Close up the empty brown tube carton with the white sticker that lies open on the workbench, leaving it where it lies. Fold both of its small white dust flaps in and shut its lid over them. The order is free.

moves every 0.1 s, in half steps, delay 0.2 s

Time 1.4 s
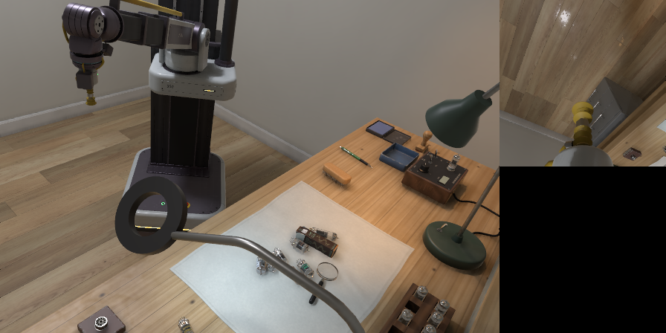C534 R418616467500600500600500506040e423575491

hold
R516504496
R541512490500502498500
R570520481498504498500
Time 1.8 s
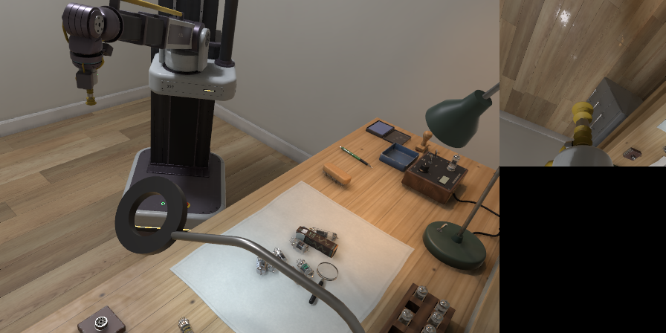C534 R419617467500600500600500506040e424575490

R593524475498504496500
R603526474498504496500
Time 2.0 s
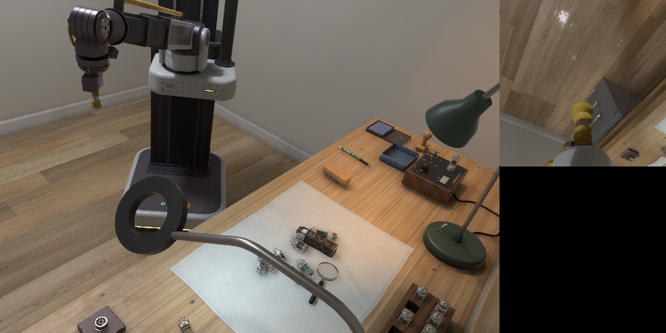C534 R428619465501600499600499505040e429577489

R605528472498506496500
R607528472498506496500
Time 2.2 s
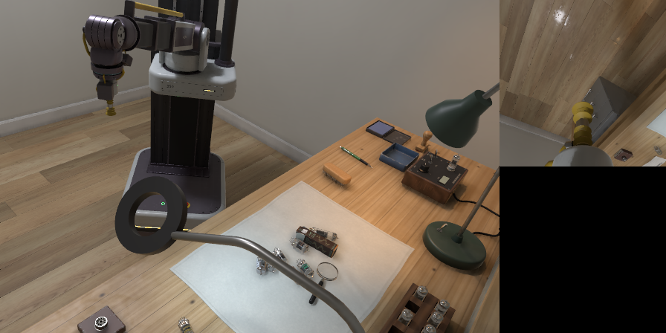C534 R436621463502600499600498504040e437579487

R609530472498506496500
R607528472496506496500
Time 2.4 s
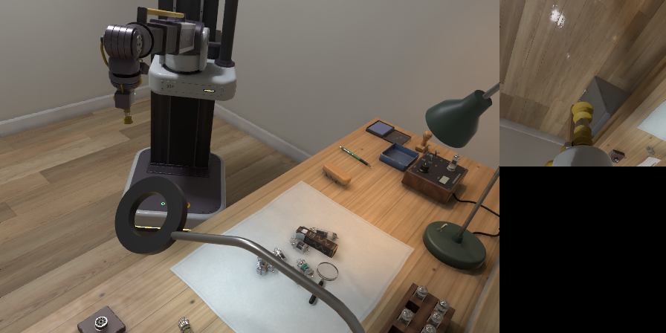C534 R450625459504600499600496501040e446582485

R607528472496506496500
R607528472498504496500
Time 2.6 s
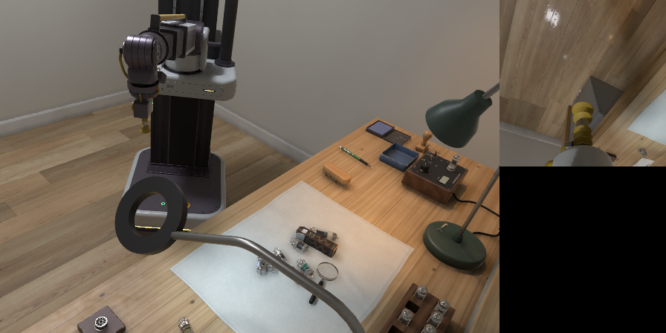C534 R458627457504600498600496499040e455584482

R607530472498504496500
R607530472498506496500
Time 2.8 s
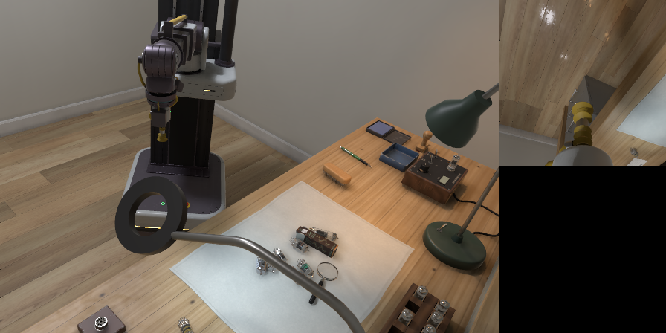C534 R469630454506600497600494498040e464587480

R607530472498506496500
R607530470498506496500
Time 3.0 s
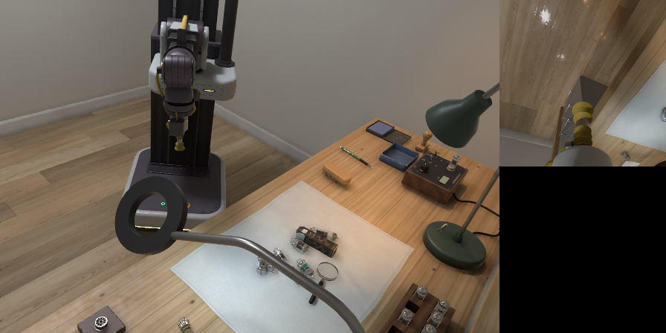C534 R480633452507600496600493496040e473589478

R607530472496504496500
R607532472496504496500
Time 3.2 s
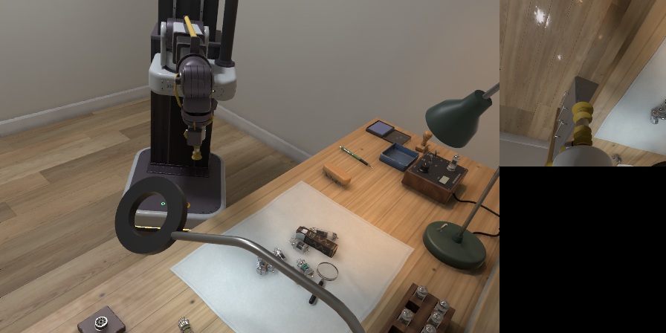C534 R490636449508600496599492494040e482592475

R607532472498506496500
R605532472498506496500
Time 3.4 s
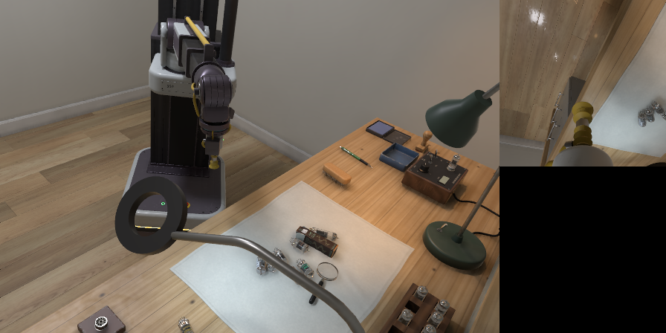C534 R502640446509599494599491492040e491595473

R605536474498504496500
R603538474498504496500
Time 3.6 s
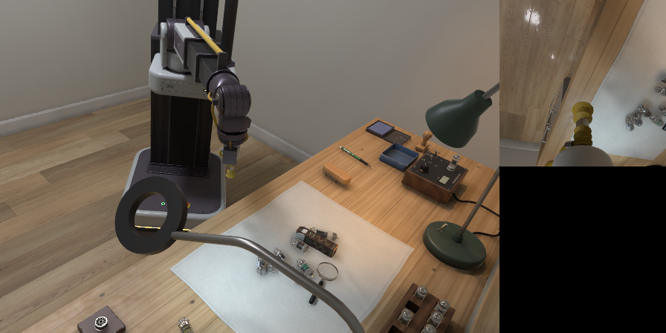C534 R512643443510599494599489490040e501598470

R601540471498506496500
R601546473496506496500
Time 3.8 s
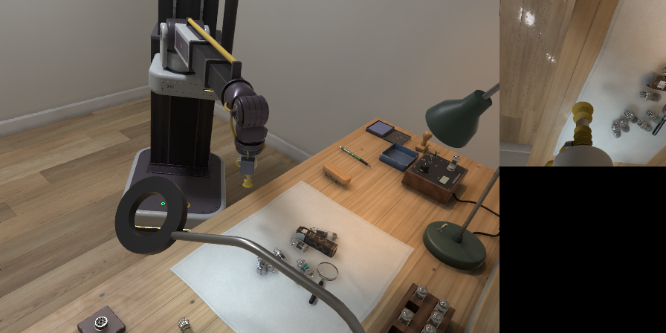C534 R523647440511599493599488489040e510601467

R599552475496504496500
R584546478498504496500
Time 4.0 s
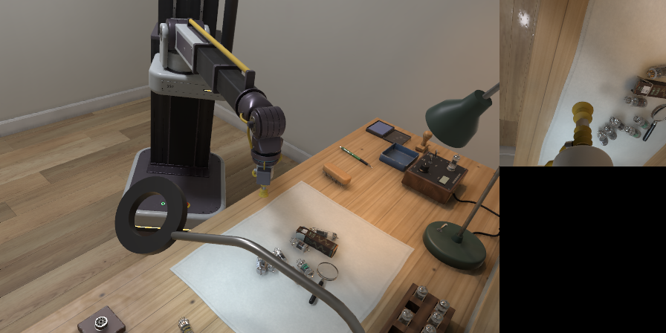C534 R533651437512599492598487487040e518605464

R564538482500504496500
R539522490
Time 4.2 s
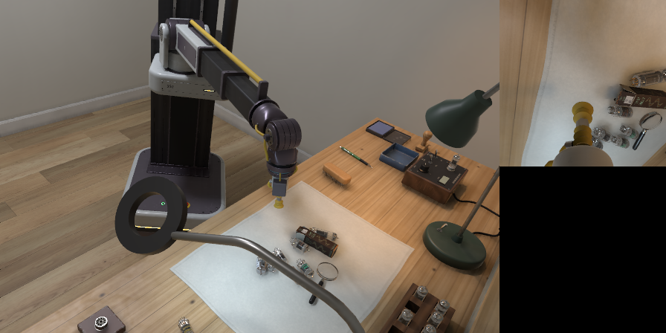C534 R544657435514599491598485485040e526610462

R516508498
hold
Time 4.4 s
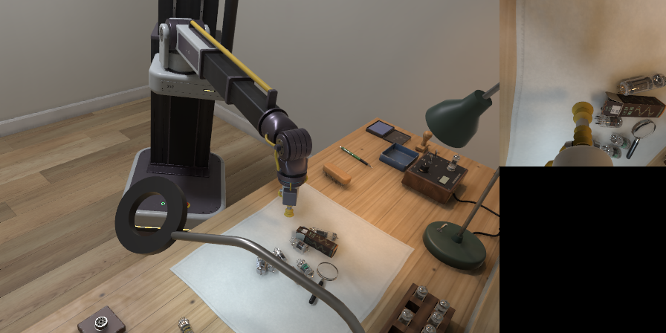C534 R548659434514599491598485484040e530612461

R500500500
hold
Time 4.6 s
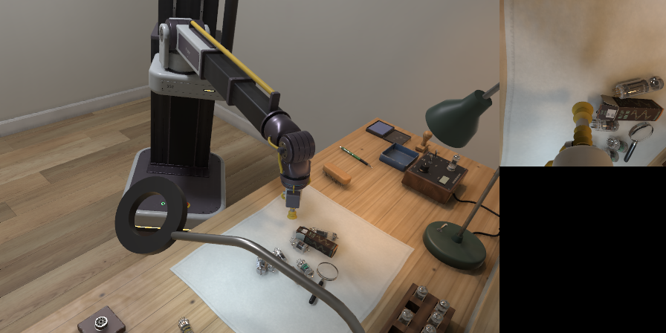C534 R548659434514599491598484484040e531612461

R500506496
R500526482498502500500
R503544468
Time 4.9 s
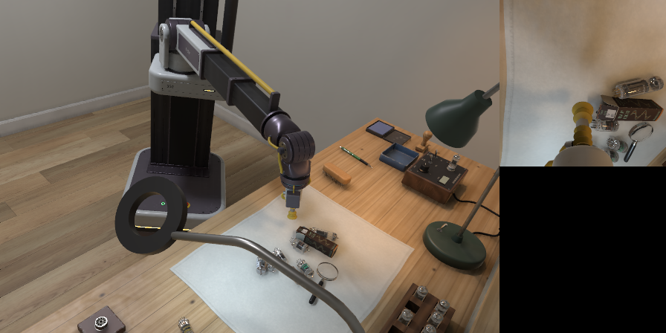C534 R548660434514599491598484484040e531613461

R507540473
R509524485
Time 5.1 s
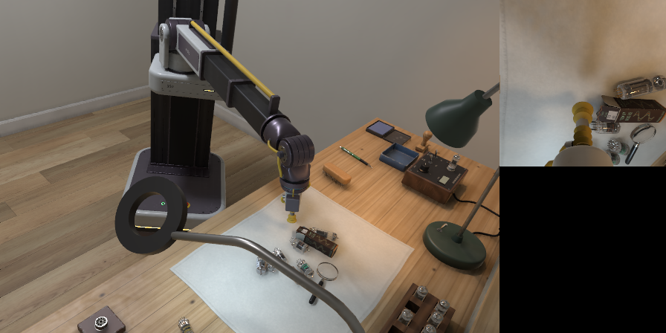C534 R548665430514598490597484484040e531617458

R511510493
R511504493
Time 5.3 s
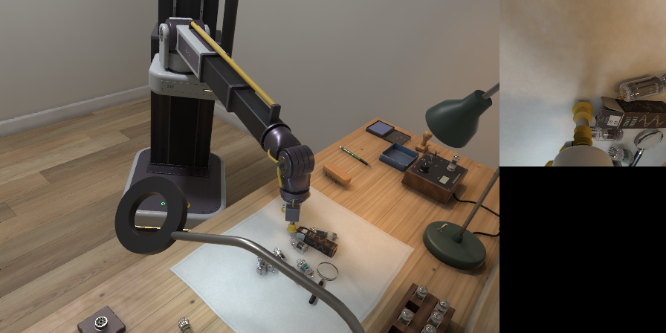C534 R549667429514598490597484484040e532619456

R506494497
R500488500
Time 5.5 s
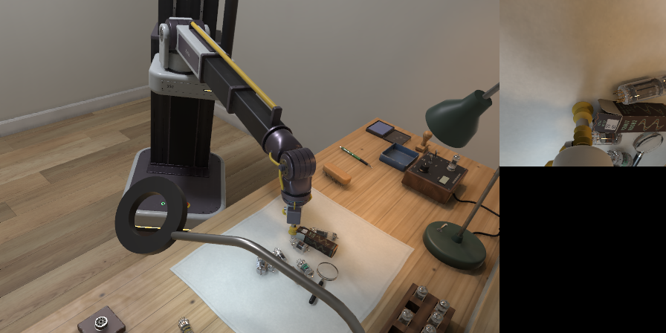C534 R550667428514598490597484484040e533620456

R498486502
R496486502
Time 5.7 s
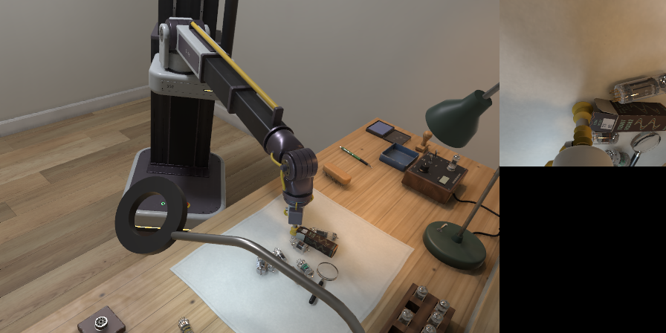C534 R550666428514598490597484484040e533619456

R496486502
R496486502
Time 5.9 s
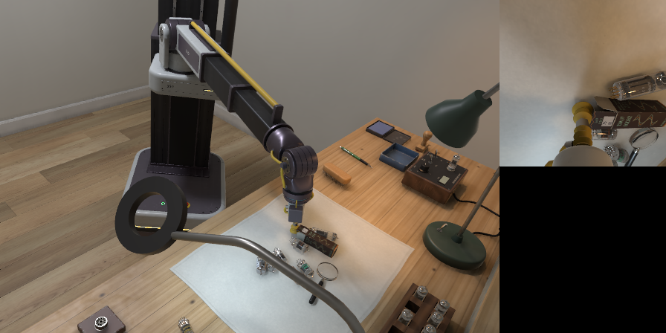C534 R550665428514598490597484484040e533618456

R500484502
R502484500
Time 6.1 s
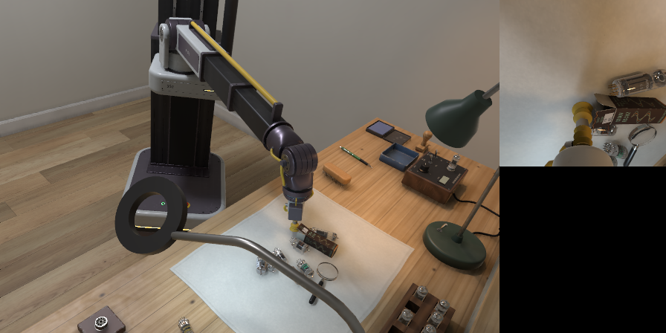C534 R550664428514598490597484484040e533616456

R502486498
R504488496
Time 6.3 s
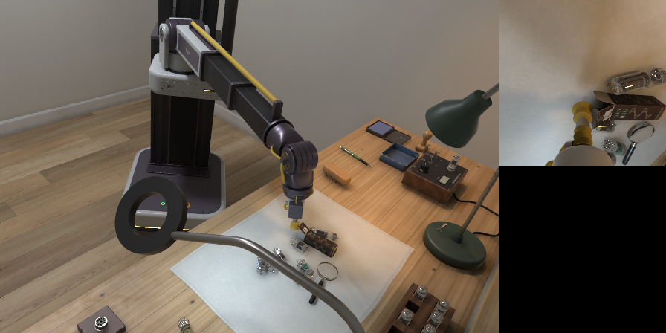C534 R550662429514598490597484484040e533615456

R506490497
R506494497
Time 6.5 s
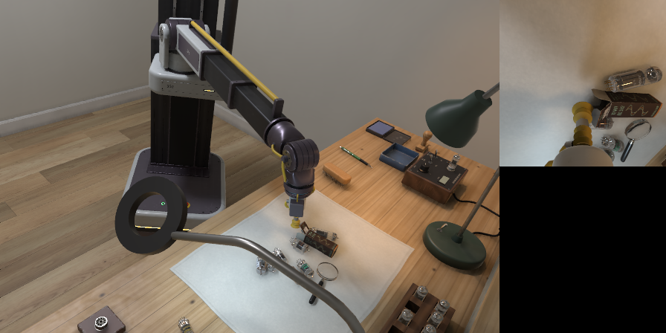C534 R550661428514598490597484484040e533614456

R502502498
R496508502496500498500
